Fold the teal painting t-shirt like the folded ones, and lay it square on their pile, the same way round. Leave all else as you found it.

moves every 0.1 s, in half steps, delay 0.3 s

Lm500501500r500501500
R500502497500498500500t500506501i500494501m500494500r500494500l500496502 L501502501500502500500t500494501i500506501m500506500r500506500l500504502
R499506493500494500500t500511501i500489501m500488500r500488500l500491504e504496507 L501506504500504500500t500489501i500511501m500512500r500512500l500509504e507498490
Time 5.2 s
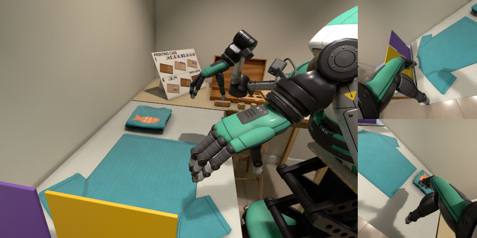C528 R532561418500600500400500499096t515488623i521606624m504606625r487607622l472604602e581569478 L526559318500600500600500501096t515512623i521394624m504394625r487393622l472396602e587575277

R495512489500492500500t500511501i500488501m500488500r500488500e507494510 L501512504500508500500t500488501i500512501m500512500r500512500e513498485
R493516487500490500500t500512500i500488500m500488500r500488500e507496510 L503516506500512500500t500487500i500512500m500512500r500512500e518500484
R492522483500486500500t500512500i500489500m500488500r500488500l501495503e508496512 L501522510500514500500t500488500i500511500m500512500r500512500l501505503e520500481
R491526481500482500500t500512500i500490500m500488500r500488500l501490503e511494515 L501528510500514500500t500488500i500511500m500512500r500512500l501510503e525498477
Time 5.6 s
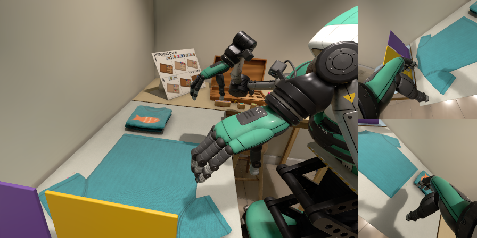C528 R532563417500600500400500496085t515497624i521596626m504597625r488597622l472598605e581568478 L526560319500600500600500499085t515503624i521404626m504403625r488403622l472402605e588575276

R488530481499482501500t500512500i500489500m500488500r500488500l500485502e509500513 L502532511500516500500t500488500i500511500m500512500r500512500l500515502e529496473
R487532477499480501500t500511500i500489500m500489500r500490500l500485501e507510504 L504536513501518501500t500489500i500510500m500510500r500510500l500515501e531494471
R487536477500480500500t500504500i500498500m500499500r500495500l500493500 L502540511503516500500t500492499i500504499m500502499r500505500l500508500e529502478
R487538477500480500500t501516497i500492498m500496499r500497500l500496500 L501542510501516499500t500502500i500502500m500502500l500501500e526510487
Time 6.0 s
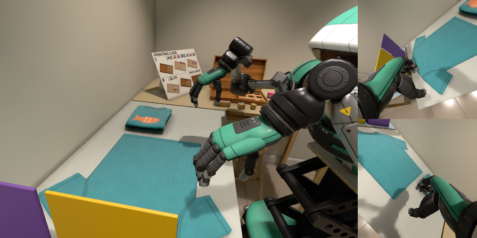C528 R529568413500600500401500485056t515511624i521582626m504582625r488582622l473588609e583567481 L526566321500600499599500488056t515489624i521418626m504418625r488418622l473412609e592574272

R487542477499480501500t500501500i500498500m500498500 L501548510500516500500t500499500i500502500m500502500r500501500l500501500
R488544478499480501500t500505499i500495499m500496499 L503548509501514501500t501490498i500507499m500504499
R489546483500480500500t499495501i500501500m500499500e506528495 L503550506500512500500t500498500i500501500m500502500l500502500
R489544483500480500500i500501500e507530493 L503550506500512500500t500493499i500504500m500502500
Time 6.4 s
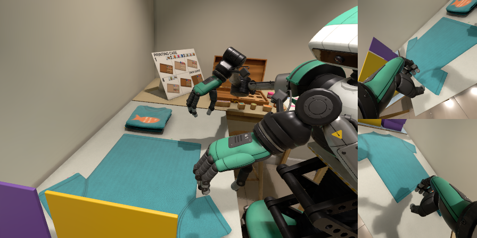C528 R526576408500600500404500470034t515525623i521573625m504575625r488575622l472577609e584570481 L527575323500600500597500475042t515482624i521425625m504424625r488425622l472422609e598574267

R489546485499482501500e509526495 L501550504500510500500t499504501i500498501m500500501e520526501
R492544488499484501500 L501544501500508500500i500498500
R493544490500486500500 L501544501500506500500
R493540490500488500500 L503542500
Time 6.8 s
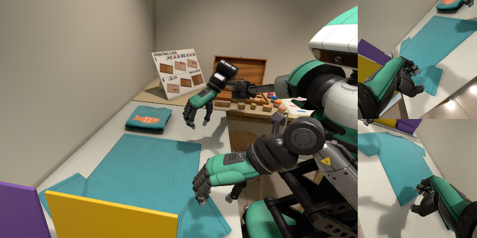C528 R524586404500600500410500456037t515521624i521573625m504573625r488574622l472576609e585576479 L527586324500600500594500466032t515475624i521429625m504428625r488426622l472424609e603578266

R496538490500488500500 L504540499500504500500
R497534491500490500500 L504536499
R497528494500494500500 L501528499
R497520497499496501500 L501522501
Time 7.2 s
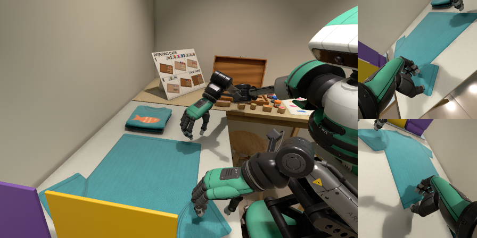C528 R522596402500600500415500447037t515521624i521573625m504573625r488574622l472576609e587580479 L527596325500600500593500463037t515479624i521427625m504427625r488426622l472424609e608582265

R499512499499496501500 L503514500
hold
L500498500
hold
